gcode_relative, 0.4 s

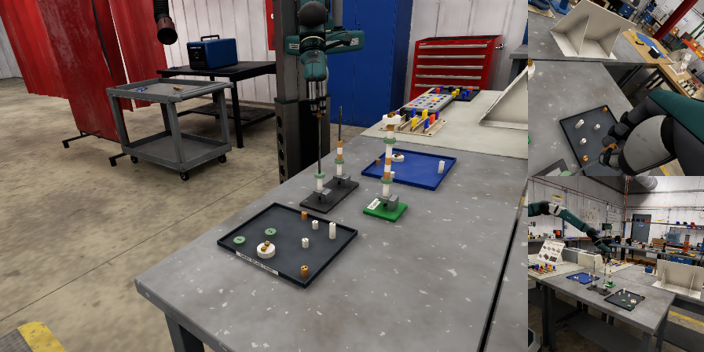R 734 -371 267, 4 5 -100, 82 -58 1, 4, tips 15 37 125, 21 55 126, 4 57 125. Base. Camera 1459 -785 473, -86 30 -42, 36 93 -8

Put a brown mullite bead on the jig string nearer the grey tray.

G91 G1 X-0.1 Y-0.2 Z-4.2 A0.0 B0.0 C0.0 S0.0
